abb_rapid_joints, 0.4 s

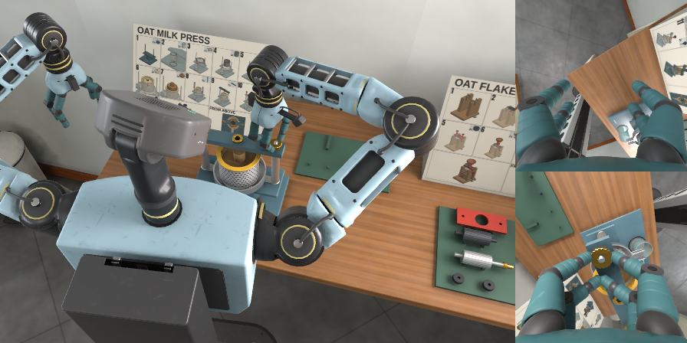R joints 134 46 -112 120 -60 86 95, 376 -148 245, 0 -1 -100, -88 47 -1, 21, tips 18 -18 130, 19 19 131, -19 5 126, -19 -5 126. L joints 110 73 -85 111 -75 111 3, 402 329 270, 0 0 -100, 79 -61 0, 84, tips 18 50 131, 19 -50 131, -19 -50 131, -19 50 131. Torso joints 691. Base. Camera -347 -228 1083, 59 9 -80, 13 -99 -2
T_ROB_R: MoveAbsJ [133.5,46.0,-112.4,119.7,-60.0,86.0,94.7], vmax, fine, tool0;
T_ROB_R: g_MoveTo 20.9;
T_ROB_R: Set_thumb [18.5,-18.0,130.2];
T_ROB_R: Set_index [18.6,19.1,131.1];
T_ROB_R: Set_middle [-18.6,4.8,126.5];
T_ROB_R: Set_ring [-18.6,-5.1,126.4];
T_ROB_L: MoveAbsJ [110.3,73.5,-84.9,111.1,-75.2,110.6,2.7], vmax, fine, tool0;
T_ROB_L: g_MoveTo 83.5;
T_ROB_L: Set_thumb [18.2,49.7,131.2];
T_ROB_L: Set_index [18.6,-50.0,131.1];
T_ROB_L: Set_middle [-18.6,-49.7,131.5];
T_ROB_L: Set_ring [-18.6,49.7,131.4];
Set_torso [691.2];
Set_base [0.0,0.0,0.0];

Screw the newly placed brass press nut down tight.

T_ROB_R: MoveAbsJ [133.9,45.8,-113.0,119.1,-59.6,85.9,100.1], vmax, fine, tool0;
T_ROB_R: g_MoveTo 5.9;
T_ROB_R: Set_thumb [18.5,6.8,118.3];
T_ROB_R: Set_index [17.6,-21.9,104.1];
T_ROB_R: Set_middle [-18.6,-18.6,109.7];
T_ROB_R: Set_ring [-18.6,18.7,109.6];
T_ROB_L: g_MoveTo 83.4;
T_ROB_L: Set_thumb [18.2,49.8,131.2];
T_ROB_L: Set_index [18.6,-50.3,131.6];
T_ROB_L: Set_middle [-18.6,-50.0,131.4];
T_ROB_L: Set_ring [-18.6,50.0,131.3];
Set_base [0.0,0.1,0.0];
